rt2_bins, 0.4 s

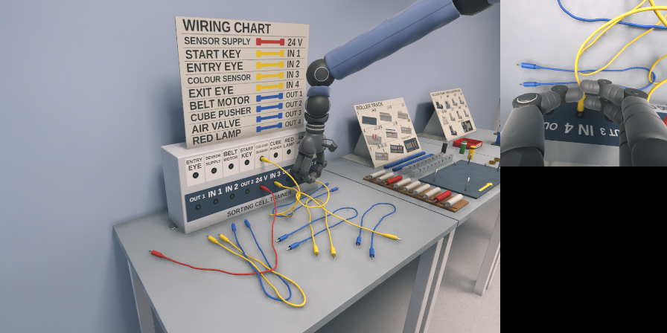R 719 -553 74, 4 -1 -100, 21 98 0, 0, tips 0 -12 159, 15 3 159, -15 11 161. Base. Camera 294 329 493, 58 -74 -36, -79 -61 -1

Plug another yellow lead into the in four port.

0 134 126 129 128 128 128 255 128 128 128 128 128 128 128 128 128 128 128 128
